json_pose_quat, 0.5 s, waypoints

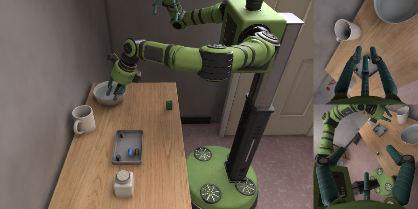R 393 -48 376, 12 88 -45, 98 -19 -11, 102. L 614 240 160, 44 -7 -90, -38 -92 -12, 25. Camera 447 985 715, 0 -77 -63, -100 1 0
{"right": {"position": [0.393, -0.048, 0.376], "rotation": [0.368, -0.674, -0.520, -0.373], "gripper": 0.102}, "left": {"position": [0.614, 0.240, 0.160], "rotation": [0.013, -0.952, 0.204, -0.228], "gripper": 0.025}}

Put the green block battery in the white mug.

{"right": {"rotation": [0.367, -0.675, -0.520, -0.373]}, "left": {"position": [0.411, 0.199, 0.098], "rotation": [-0.213, -0.883, 0.375, -0.185]}}
